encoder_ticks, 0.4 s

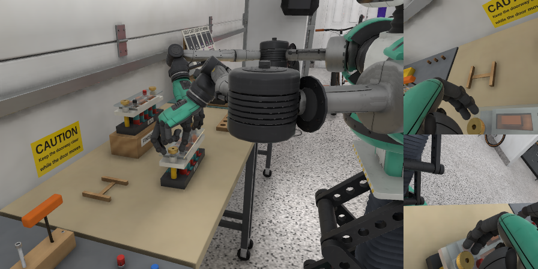R joints 90 22 -81 52 120 -98 -97, 540 -89 963, -2 3 -100, -64 76 4, 30, tips 15 24 124, 23 70 125, 6 69 125, -10 40 66, -22 39 59. L joints 97 33 -94 104 52 -94 102, 540 95 963, 3 1 -100, -86 -51 -3, 32, tips 15 -23 125, 24 -70 126, 6 -70 125, -10 -40 66, -22 -39 60. Torso joints 257. Base. Camera 278 766 1298, 24 -89 -38, -96 -27 0
3074,2298,1124,2642,3418,938,941,30,15,24,124,23,70,125,6,69,125,-10,40,66,-22,39,59,3155,2419,974,3234,2635,976,3210,32,15,-23,125,24,-70,126,6,-70,125,-10,-40,66,-22,-39,60,257,0,0,2048

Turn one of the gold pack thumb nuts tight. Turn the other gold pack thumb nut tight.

3072,2306,1124,2656,3417,948,955,18,15,32,124,23,62,125,6,61,125,-10,40,66,-22,39,60,3155,2420,972,3237,2632,980,3200,20,15,-29,125,24,-64,126,6,-62,125,-10,-40,66,-21,-39,60,257,0,0,2048
